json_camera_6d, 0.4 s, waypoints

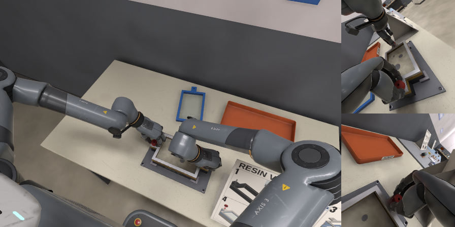R 146 200 773, 3 55 83, 100 2 -5, 17, tips 18 29 123, 25 62 124, 6 64 124, -13 40 58. L -72 124 829, 2 56 83, -97 -18 15, 18, tips 16 -29 123, 25 -64 125, 6 -63 124, -13 -41 58. Base. Camera 1699, -3 -55 -83
{"right": {"position": [0.146, 0.200, 0.773], "rotation": [0.045, -0.833, 0.552, 0.998, 0.020, -0.051], "gripper": 0.017, "thumb": [0.018, 0.029, 0.123], "index": [0.025, 0.062, 0.124], "middle": [0.006, 0.064, 0.124], "ring": [-0.013, 0.040, 0.058]}, "left": {"position": [-0.072, 0.124, 0.829], "rotation": [-0.231, 0.812, -0.536, -0.973, -0.179, 0.147], "gripper": 0.018, "thumb": [0.016, -0.029, 0.123], "index": [0.025, -0.064, 0.125], "middle": [0.006, -0.063, 0.124], "ring": [-0.013, -0.041, 0.058]}, "base": [0.000, 0.000, 0.000]}

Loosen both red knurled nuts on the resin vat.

{"right": {"position": [0.146, 0.200, 0.772], "rotation": [-0.481, -0.723, 0.496, 0.876, -0.415, 0.245], "gripper": 0.004, "thumb": [0.018, 0.049, 0.117], "index": [0.024, 0.053, 0.121], "middle": [0.006, 0.053, 0.120], "ring": [-0.013, 0.043, 0.056]}, "left": {"position": [-0.072, 0.124, 0.829], "rotation": [0.311, 0.787, -0.532, -0.950, 0.274, -0.150], "gripper": 0.003, "thumb": [0.019, -0.051, 0.117], "index": [0.024, -0.053, 0.121], "middle": [0.006, -0.054, 0.121], "ring": [-0.013, -0.042, 0.057]}, "base": [0.000, 0.000, 0.000]}
